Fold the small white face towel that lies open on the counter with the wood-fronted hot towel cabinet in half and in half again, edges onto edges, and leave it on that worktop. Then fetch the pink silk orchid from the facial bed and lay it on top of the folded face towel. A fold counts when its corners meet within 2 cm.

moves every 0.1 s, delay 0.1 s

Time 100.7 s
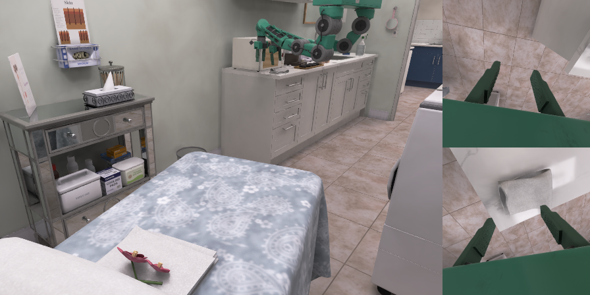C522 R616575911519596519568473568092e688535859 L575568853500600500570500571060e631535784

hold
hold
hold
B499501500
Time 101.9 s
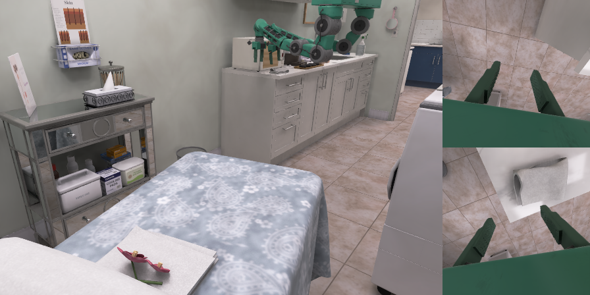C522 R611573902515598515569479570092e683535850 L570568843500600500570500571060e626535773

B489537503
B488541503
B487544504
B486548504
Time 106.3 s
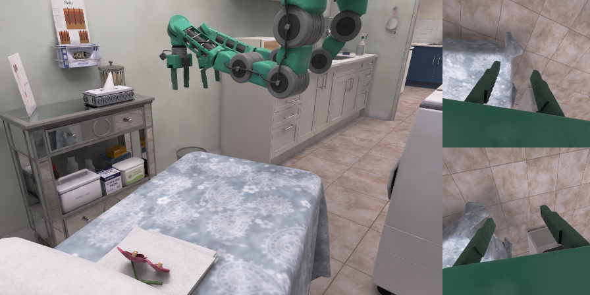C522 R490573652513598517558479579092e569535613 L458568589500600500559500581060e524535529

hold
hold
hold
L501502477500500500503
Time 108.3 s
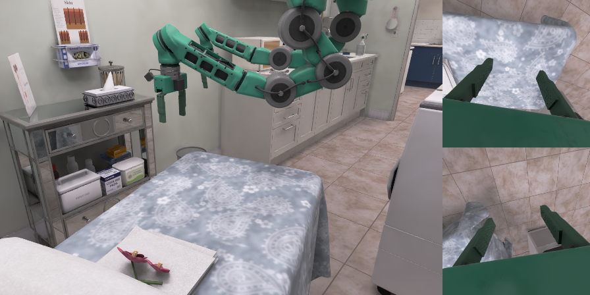C522 R490573652513598516558479579092e569535613 L460576503500600501555499584089e548548498

L503506441499499500500
L502506441
L502506441499499500500
L502506441
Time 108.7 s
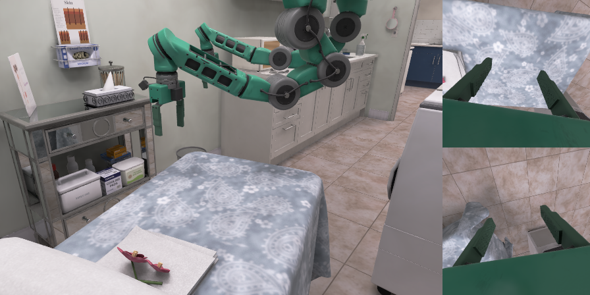C522 R490573652512598517558479579092e569535613 L461579479500600501554499584092e548549496

L502506442499499500500
L502506443
L502505442499499500500
L502506442499498500500
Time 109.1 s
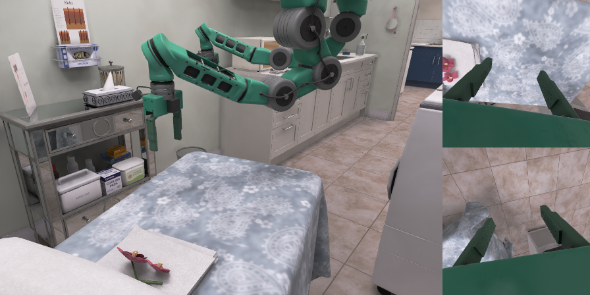C522 R490573652512598517558479579092e569535613 L462581455500600501553499585092e543550491

L502506441
L502505442
L501505442499499501500
L501505442
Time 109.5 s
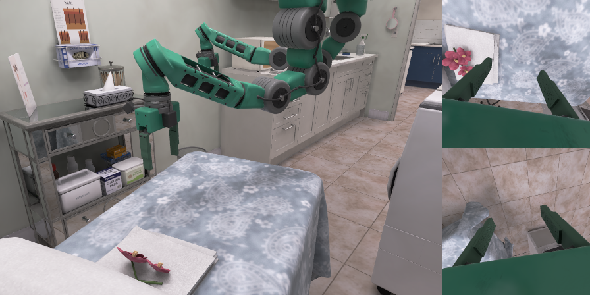C522 R490573652512598517558479579092e569535613 L463584431501600500551499586092e537549483

L502506441
L502506441500499500500
L501506442
L501505442499498501500e486485467
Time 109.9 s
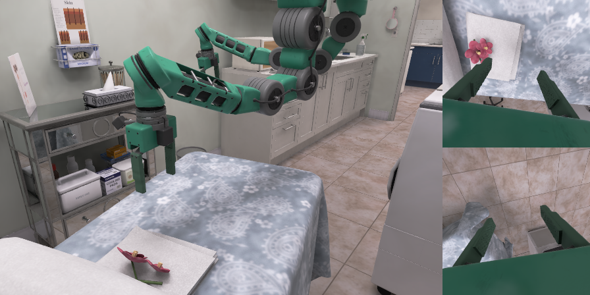C522 R490573652512598517558479579092e569535613 L464586411500600501550499586092e530547470

L501505442e487484466
L502505441
L501505445499499500500
L500502464
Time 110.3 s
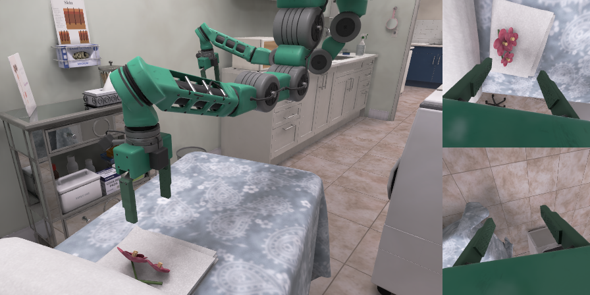C522 R490573652512598517558479579092e569535613 L465588387500600501549499587092e524541456

hold
hold
hold
hold
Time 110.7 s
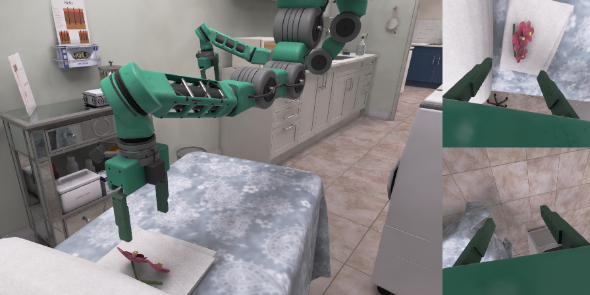C522 R490573652513598517558479579092e569535613 L465589375501600501548499588092e522537449

hold
hold
L499500501
hold
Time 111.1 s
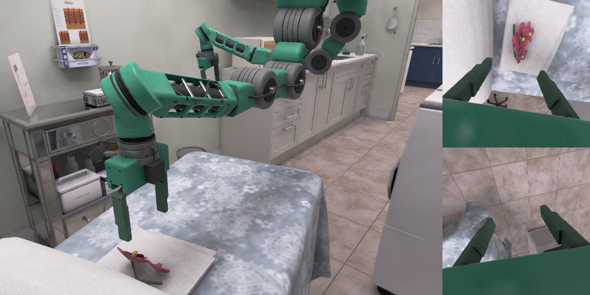C522 R490573652513598517558479579092e569535613 L465589375500600500548500588092e522537450

hold
hold
L493515506e498502505
L486530511
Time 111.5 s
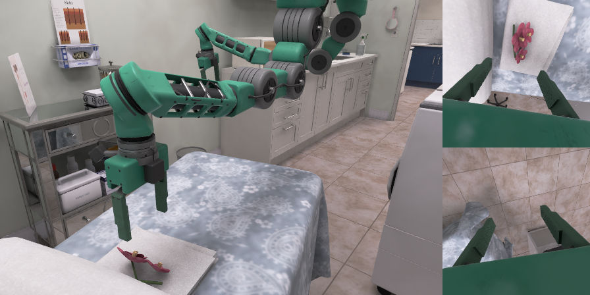C522 R490573652513598517558479579092e569535613 L465589375500600500548500588092e522537450

L484540514500501500500
L487539511500501501497
L491535507
L495532503
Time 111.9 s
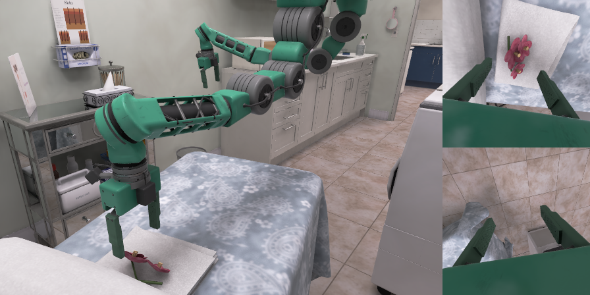C522 R490573652513598517558479579092e569535613 L459603380500600500549500587092e520542452

L497529501
L499529500499500500496
L500529500
L500528500500500500480
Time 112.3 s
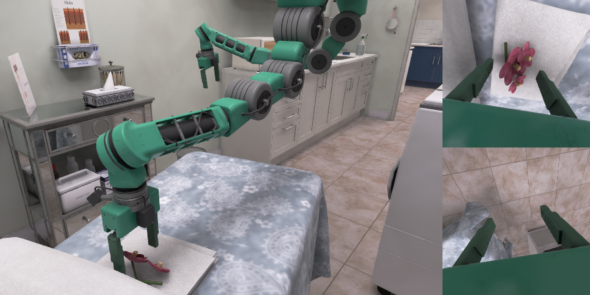C522 R490573652513598517558479579092e569535613 L458615381500600500549500587087e519545452

L500519500
L500508499500500500465
L500502499
L500502500499500500461
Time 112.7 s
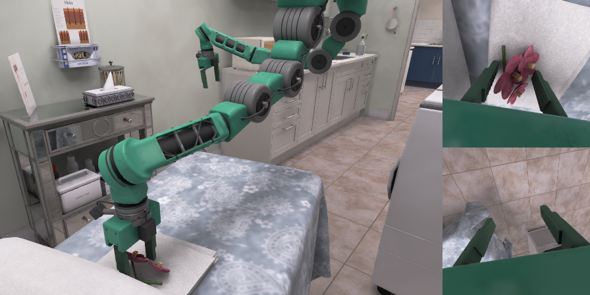C522 R490573652513598517558479579092e569535613 L458623380500600500549500587062e519547451

L500503501
L500504501
hold
hold
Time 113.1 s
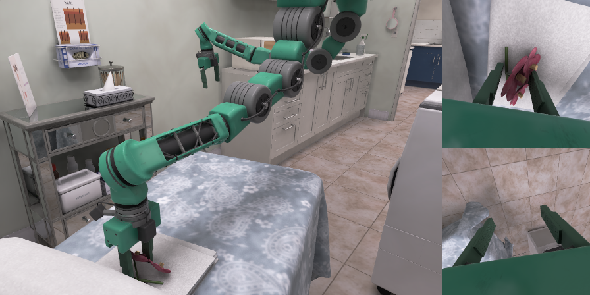C522 R490573652513598517558479579092e569535613 L458624380500600500549500587047e519547452

hold
L501502501500500500490
L501501500500500500490
L501501500500500500490
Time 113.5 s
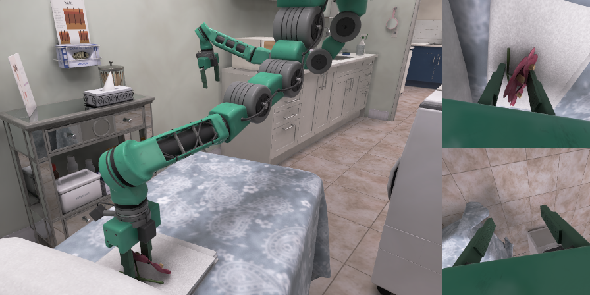C522 R490573652513598517558479579092e569535613 L458625380500600500549500587040e519547452

L501501500500500500490
L501501500500500500490
L500501500500500500490
L500501501500500500490
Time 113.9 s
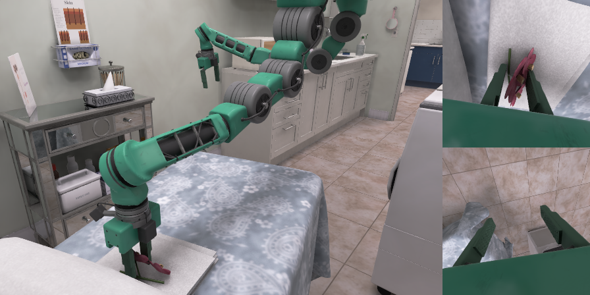C522 R490573652513598517558479579092e569535613 L458625380500600500549500587036e519547452

L500501501500500500490
L501501500500500500490
L501501500500500500490
L501501500500501500490
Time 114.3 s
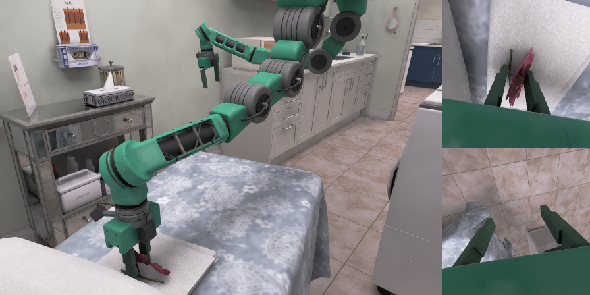C522 R490573652513598517558479579092e569535613 L458625381500600500549500587031e519547452

hold
L500501500500500500500
L500500500
L500500500500500500493
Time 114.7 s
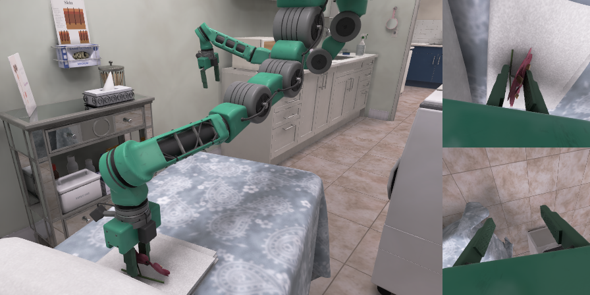C522 R490573652513598517558479579092e569535613 L458625380500600500549500587027e519547452

L501491501
L501474500
L500458500
L501452501
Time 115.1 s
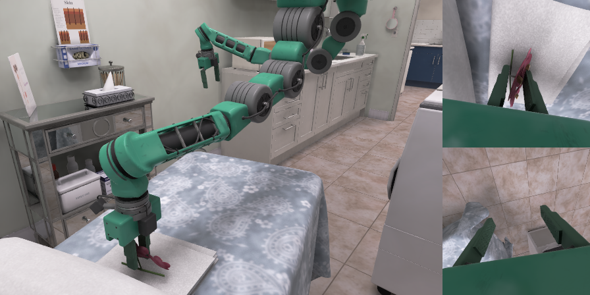C522 R490573652513598517558479579092e569535613 L458618381500600500549500587026e519547452

L503451504
L506450508
L508447510
L509445512
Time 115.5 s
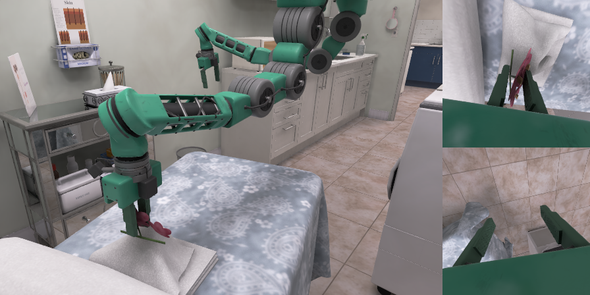C522 R490573652513598517558479579092e569535613 L459601382500600499549501587026e521544454

L509446512501500500500
L510446512
L508457510
Re500501500 L504478505e502485502
